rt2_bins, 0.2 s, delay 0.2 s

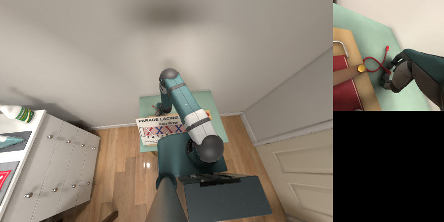R 512 170 -3, 6 -11 -99, 87 49 0, 9, tips 18 30 106, 18 64 108, 7 44 70. Base. Head -6 63. Camera 3 167 965, 45 -4 -89, -10 -100 0

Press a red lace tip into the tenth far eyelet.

0 128 128 136 128 128 128 232 128 128 128 128 128 128 128 128 128 128 128 128 128 128
